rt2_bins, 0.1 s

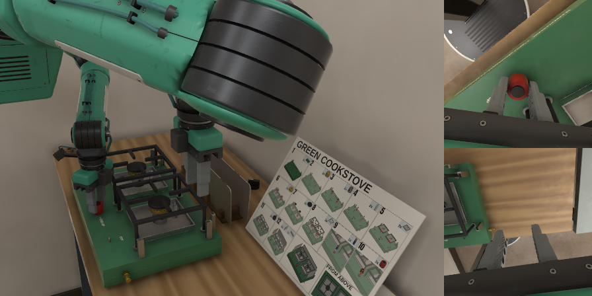R 332 -283 322, 0 0 -100, -1 -100 0, 40. L 217 99 86, -1 0 -100, 76 65 0, 29. Base. Camera 32 -901 717, 45 79 -42, 87 -48 3

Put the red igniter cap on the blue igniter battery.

0 128 128 128 128 128 128 163 128 128 128 128 128 116 202 128 128 128
